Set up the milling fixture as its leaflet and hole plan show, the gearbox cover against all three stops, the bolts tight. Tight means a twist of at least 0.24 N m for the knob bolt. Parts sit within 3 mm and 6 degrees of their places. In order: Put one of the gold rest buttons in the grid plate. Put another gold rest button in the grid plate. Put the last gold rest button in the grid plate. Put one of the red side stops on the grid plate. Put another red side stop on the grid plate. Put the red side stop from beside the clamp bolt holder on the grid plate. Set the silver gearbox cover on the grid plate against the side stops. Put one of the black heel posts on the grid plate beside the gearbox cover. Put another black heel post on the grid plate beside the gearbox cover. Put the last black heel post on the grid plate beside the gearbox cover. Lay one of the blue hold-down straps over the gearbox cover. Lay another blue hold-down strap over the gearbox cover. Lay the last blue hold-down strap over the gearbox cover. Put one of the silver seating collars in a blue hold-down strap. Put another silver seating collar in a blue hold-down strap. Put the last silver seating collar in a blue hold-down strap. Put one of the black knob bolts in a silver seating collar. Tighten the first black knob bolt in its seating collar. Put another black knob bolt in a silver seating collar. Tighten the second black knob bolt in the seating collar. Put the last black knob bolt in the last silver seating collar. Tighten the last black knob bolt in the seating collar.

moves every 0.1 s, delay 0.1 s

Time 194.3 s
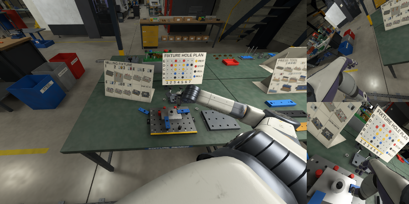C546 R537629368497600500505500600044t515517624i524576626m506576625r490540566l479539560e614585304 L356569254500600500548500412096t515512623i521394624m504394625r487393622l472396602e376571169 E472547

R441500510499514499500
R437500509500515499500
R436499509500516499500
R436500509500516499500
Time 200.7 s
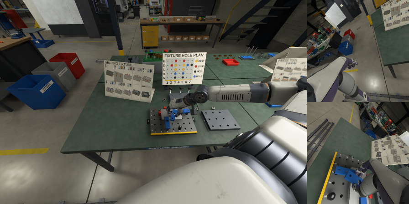C546 R532630347501600500404501528022t514528624i523565625m506565625r490542556l478542551e621547307 L356570254500600500548500412096t515512623i521394624m504394625r487393622l472396602e377572168 E472547

R521502489500479500500
R519508489499480500500
R514515492499485500500
R508519495500492500500
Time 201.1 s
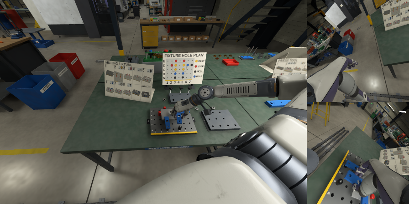C546 R540631343501600501400501501022t514528624i523565625m506565625r490542556l478542551e621541305 L356570254500600500548500412096t515512623i521394624m504394625r487393622l472396602e377572168 E472547

R503517498500497500500t503534485r499501500
hold
R499502499
hold
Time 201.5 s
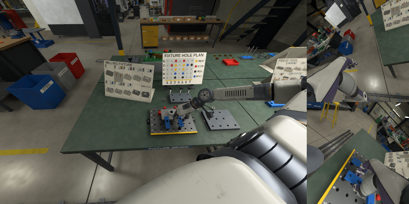C546 R542638341500600500400500493022t514528624i523565625m506565625r490543556l478542551e621545305 L356570254500600500548500412096t515512623i521394624m504394625r487393622l472396602e377572168 E472547

hold
R500500500
hold
hold
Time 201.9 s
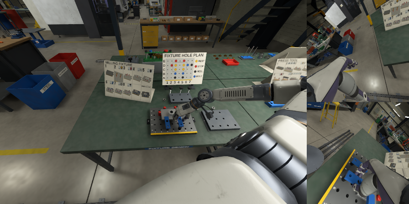C546 R542638341500600500400500493022t514528624i523565625m506565625r490543556l478542551e621545306 L356570254500600500548500412096t515512623i521394624m504394625r487393622l472396602e377572168 E472547

R500499500
hold
R500500499501500501500
R500501499502501503500
R500502499
R500502500
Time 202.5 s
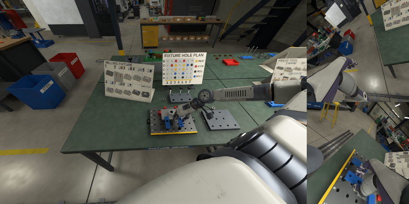C546 R542638341499600501400499494022t514528624i523565625m506565625r490543556l478542551e621545305 L356570254500600500548500412096t515512623i521394624m504394625r487393622l472396602e377572168 E472547

R500504500
R500506500i499482494m499482492
R500506499
R500505500
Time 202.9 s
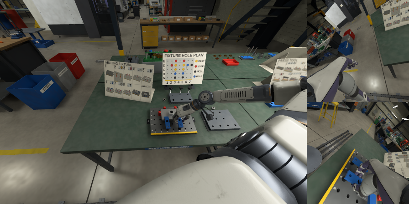C546 R542640341498600502400498494022t514528624i523565625m505565625r490543556l478542551e621546306 L356570254500600500548500412096t515512623i521394624m504394625r487393622l472396602e377572168 E472547

hold
R500501500
hold
hold
Rt502518495i499491498m500491497
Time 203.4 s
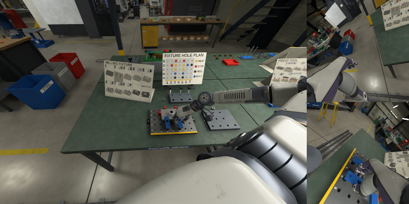C546 R542641341498600502400498494022t514528624i524565625m505565625r490543556l478542551e621547306 L356570254500600500548500412096t515512623i521394624m504394625r487393622l472396602e377572168 E472547

Rt501500500i500499500m500499500
Rt500498500i500502500m500502500
Rt500496500i500504500m500504500
Rt500493499i500508499m500509499r500499502l500499501
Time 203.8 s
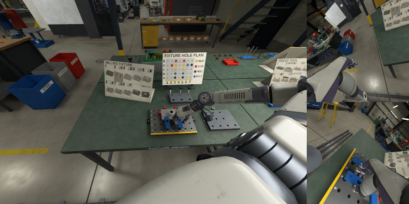C546 R542641341498600502400498494026t514525624i524566626m505567625r490543556l478542551e621547306 L356570254500600500548500412096t515512623i521394624m504394625r487393622l472396602e377572168 E472547

Rt501493500m501507500r501497503l501497503
Rt501496500m501504500r500499505l501498506
Rt501500500r500499503l501499504
Rt500501500i499500500r500501505l500500502
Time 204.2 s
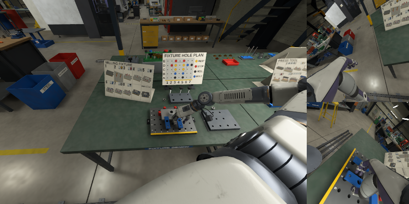C546 R542641341498600502400498494040t515519624i524574625m506574625r490541560l478540556e621547306 L356570254500600500548500412096t515512623i521394624m504394625r487393622l472396602e377572168 E472547

Rr500499505l500500502
R500494500
R500483500r500499503
R500471500l500500502
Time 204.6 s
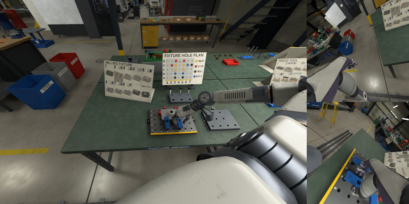C546 R542640341498600502400498494039t515520624i523573625m506574625r490540565l478540557e621546306 L356570254500600500548500412096t515512623i521394624m504394625r487393622l472396602e377572168 E472547

R500463500
R500465500
R500472500l501500501
R500483500
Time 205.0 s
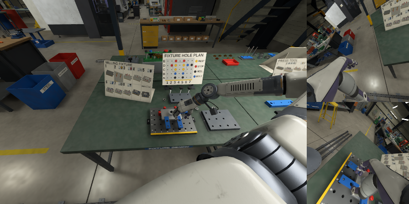C546 R542626341498600502400498494039t515520624i523573625m506574625r490540566l478540559e621534303 L356570254500600500548500412096t515512623i521394624m504394625r487393622l472396602e377572168 E472547

hold
hold
R500500500
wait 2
B498495503
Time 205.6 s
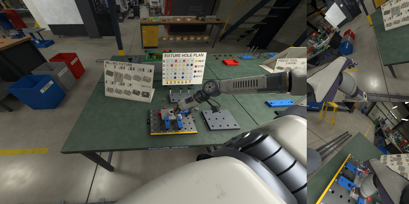C546 R542624341498600502400498494039t515520624i523573625m506574625r490540566l479540559e621533302 L356570254500600500548500412096t515512623i521394624m504394625r487393622l472396602e377572168 E472547

B495487509
B490478516
B485469523
B480460529
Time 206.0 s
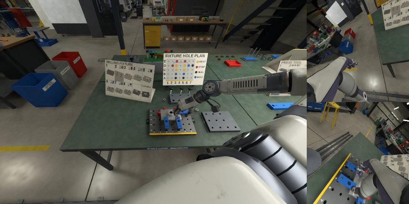C546 R542624341498600502400498494039t515520624i523573625m506574625r490540566l479540559e622533302 L356570254501600500548500412096t515512623i521394624m504394625r487393622l472396602e378572168 E472547

B475453534
B471448538
B468444541
B464440545
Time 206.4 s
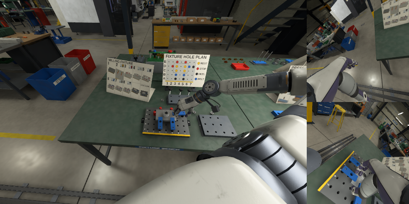C546 R542624341498600502400498494039t515520624i523573625m506574625r490540566l479540559e619533301 L356570254500600500548500412096t515512623i521394624m504394625r487393622l472396602e373572171 E472547

B461441546
B459442546
B458444545
B457447544
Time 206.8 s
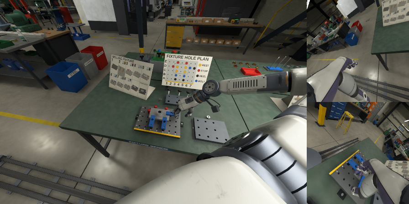C546 R542624341498600502400498494039t515520624i523573625m506574625r490540566l479540559e618533301 L356569254500600500548500412096t515512623i521394624m504394625r487393622l472396602e372572171 E472547

B458452541
B461457538
B465464533
B470471528
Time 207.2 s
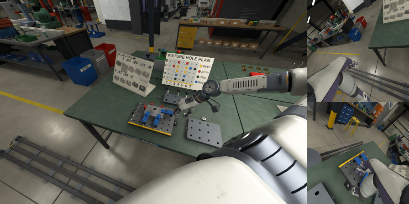C546 R542624341498600502400498494039t515520624i523573625m506574625r490540566l479540559e620533302 L356569254500600500548500412096t515512623i521394624m504394625r487393622l472396602e376572168 E472547

B476478522
B483485515
B490492508
hold
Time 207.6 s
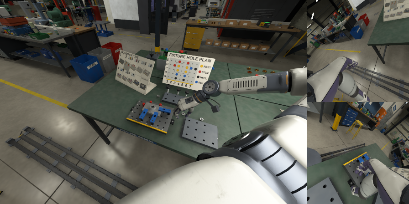C546 R542624341498600502400498494039t515520624i523573625m506574625r490540566l479540559e620533302 L356569254500600500548500412096t515512623i521394624m504394625r487393622l472396602e376572169 E472547

hold
hold
hold
hold
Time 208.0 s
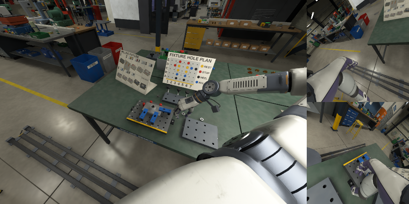C546 R542624341498600502400498494039t515520624i523573625m506574625r490540566l479540559e621533302 L356570254500600500548500412096t515512623i521394624m504394625r487393622l472396602e377572168 E472547

hold
R505506508500498500500t500499500i500501500m500501500
R509513517500495500500
R514521529499492499500
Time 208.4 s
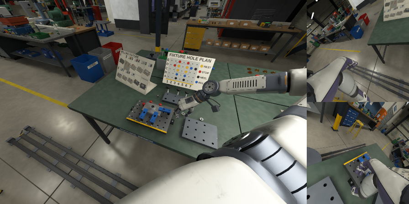C546 R544626344498600502400498491040t515519624i523574625m506574625r490540566l479540559e621537303 L356570254500600500548500412096t515512623i521394624m504394625r487393622l472396602e377572169 E472547

R518526535499490499500
R521529539499489499500
R521529538500489499500
R519526535500490499500
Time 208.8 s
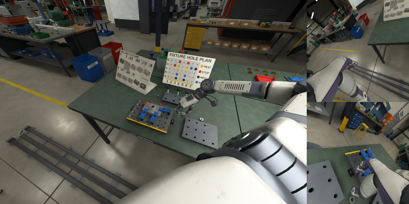C546 R550635356498600500402498480040t515519624i523574625m506575625r490540566l479540559e621552306 L356569254500600500548500412096t515512623i521394624m504394625r487393622l472396602e377572168 E472547

R516523530500492498500
R512517523500494499500
R508512516500495499500
R504506508
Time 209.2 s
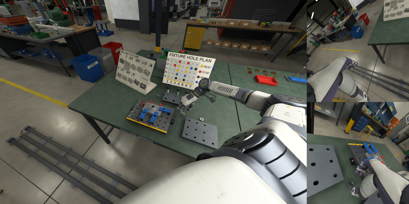C546 R555643366499600500405499470040t515519624i523574625m506575625r490540566l479540559e616571310 L356570254500600500548500412096t515512623i521394624m504394625r487393622l472396602e377572168 E472547

hold
hold
hold
hold
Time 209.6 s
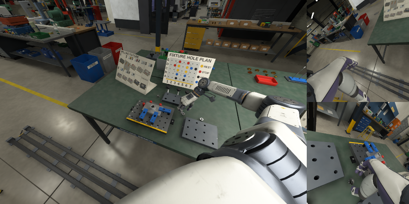C546 R556644368500600500405500468040t515519624i523574625m506575625r490540566l479540559e615573311 L356570254500600500548500412096t515512623i521394624m504394625r487393622l472396602e377572168 E472547

hold
R500496501
R500493501
R500497501
R500504501500500499500
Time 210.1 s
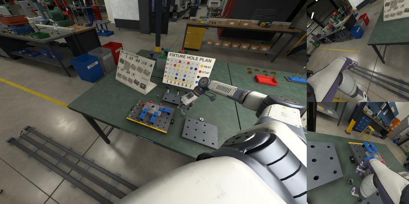C546 R556643368500600500405500468040t515519624i523574625m506575625r490540566l479540559e615573311 L356570254500600500548500412096t515512623i521394624m504394625r487393622l472396602e377572168 E472547

R500506501
hold
R499501500
hold
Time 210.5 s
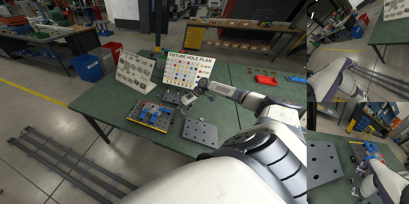C546 R556644368501600500405500468040t515519624i523574625m506575625r490540566l479540559e614574311 L356570254500600500548500412096t515512623i521394624m504394625r487393622l472396602e377572168 E472547

hold
hold
R499504499
R498509498500500501500
R498516498
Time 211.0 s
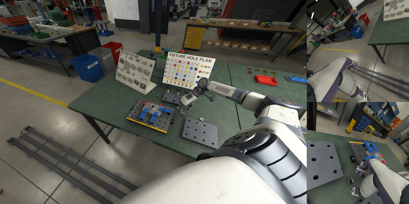C546 R556644368500600500405500468040t515519624i523574625m506575625r490540566l479540559e614574311 L356570254500600500548500412096t515512623i521394624m504394625r487393622l472396602e377572168 E472547

R499519499
R500520499
R500516500
R500510500
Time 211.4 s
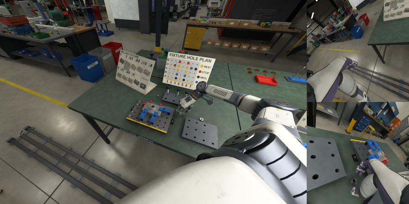C546 R555652368500600500405500468040t515519624i523574625m506575625r490540566l479540559e612579311 L356570254500600500548500412096t515512623i521394624m504394625r487393622l472396602e377572168 E472547

hold
hold
hold
Rt500506500i500495500m500494500
Rt500512500i500489500m500488500
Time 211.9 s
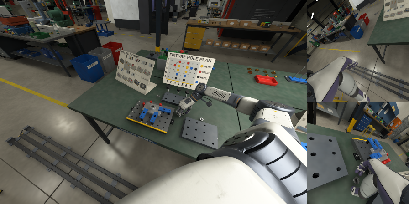C546 R555654368500600500405500468040t515519624i523574625m506575625r490540566l479540559e612579311 L356570254500600500548500412096t515512623i521394624m504394625r487393622l472396602e377572168 E472547

Rm500488500
Rt500501500i500498500m500499500
Rt501504499i500499500m500498499r500500499l500500499
Rt501508498i500497499m500496498r500500497l500500497
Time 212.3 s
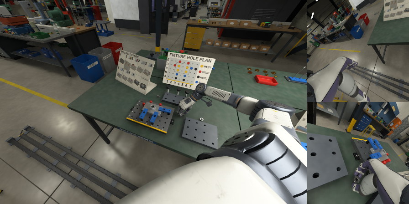C546 R555654368500600500405500468021t515529624i523565625m506564626r490540566l479540559e612579311 L356570254500600500548500412096t515512623i521394624m504394625r487393622l472396602e377572168 E472547

Rt501511498i500495499m500494498
Rt501509498m500495498r500500497
Ri499496499m500495498r500500497l501501498
Rt500509497i499495499m500494498l501501498
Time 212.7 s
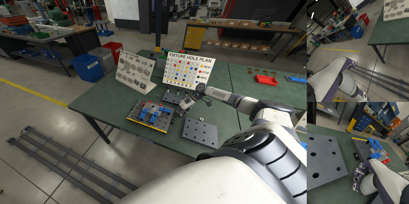C546 R555654368500600500405500468017t515531624i524564625m506564625r490540563l479540557e612579311 L356570254500600500548500412096t515512623i521394624m504394625r487393622l472396602e377572168 E472547

R500497500r500500497l501501498
R500487500r500500497l500500498
R498474500t501510497m500494498l500500498
R490461501r500501497l500500498
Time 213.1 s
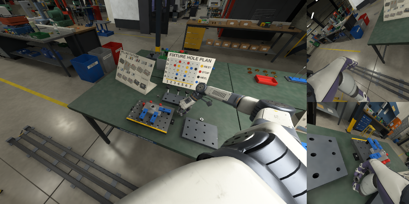C546 R555652368500600500405500468017t515531623i524563625m506564625r490540560l479541554e613578311 L356570254500600500548500412096t515512623i521394624m504394625r487393622l472396602e377572168 E472547

R479456501l500501498
R463463501t501511497
R452476501i499495499r500501499l500501499
R443487501m500493498
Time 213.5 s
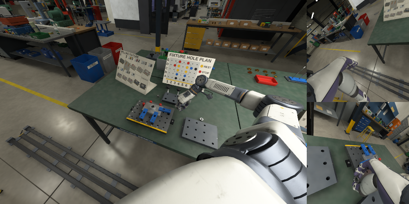C546 R548637368500600500405500468017t515532623i524563625m506563625r490541557l478541552e613574313 L356569254500600500548500412096t515512623i521394624m504394625r487393622l472396602e377572168 E472547

R443492502r499501499
R445494502r499501499e471519520
R454496501
R469503500
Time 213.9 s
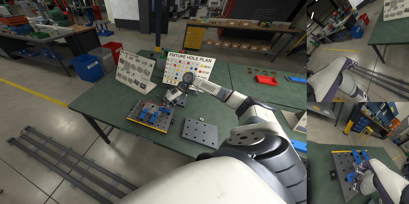C546 R527633368500600500405500468017t515532623i524563625m506563625r490542556l478542551e603583319 L356570254500600500548500412096t515512623i521394624m504394625r487393622l472396602e377572168 E472547

R484510500
R496509501
R500505500
hold
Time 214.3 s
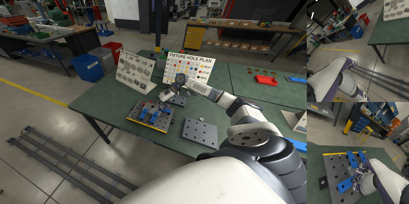C546 R518636368500600500405500468017t515532623i523563625m506563625r490542556l478542551e598587322 L356570254500600500548500412096t515512623i521394624m504394625r487393622l472396602e377572168 E472547

hold
hold
R500501500501500502500
R501502500503500504500
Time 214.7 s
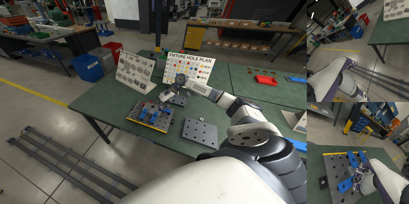C546 R518636368500600500405500468017t515532623i523563625m506563625r490542556l478542551e598587322 L356570254500600500548500412096t515512623i521394624m504394625r487393622l472396602e377572168 E472547

R501503499
R501504499501500502500
R500506500
R499507500
